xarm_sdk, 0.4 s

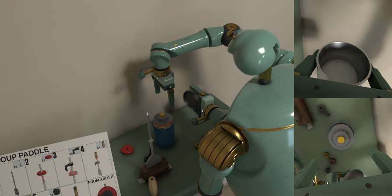R 538 11 234, 0 0 -100, 95 -32 0, 110. L 509 -133 163, 96 -27 -2, 0 -8 100, 90. Base. Camera -437 948 1223, 61 -53 -59, -71 -70 -10
right.set_servo_cartesian([537.5, 11.1, 233.6, -179.9, -0.1, 71.2])
right.set_gripper_position(850)
left.set_servo_cartesian([509.5, -133.0, 162.5, 91.0, -4.2, 74.2])
left.set_gripper_position(698)
base.move(0.0, 0.0, 0.0)

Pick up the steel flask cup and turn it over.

right.set_servo_cartesian([537.5, 11.2, 233.6, -179.9, 0.0, 71.1])
left.set_servo_cartesian([495.6, -132.6, 172.4, 87.5, 11.9, 73.5])
left.set_gripper_position(555)
base.move(0.1, 0.1, 0.0)
